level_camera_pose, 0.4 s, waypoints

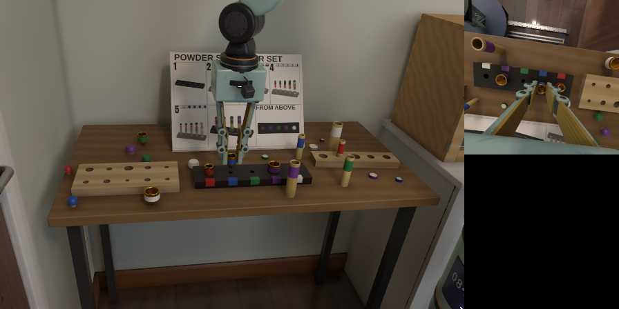R 30 489 886, -1 100 1, -99 0 -17, 26. Base. Camera 1368, 3 48 87, 100 -6 0
R508622472499600501401500483026 B500500500

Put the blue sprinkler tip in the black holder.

R508624471500600500401500483000
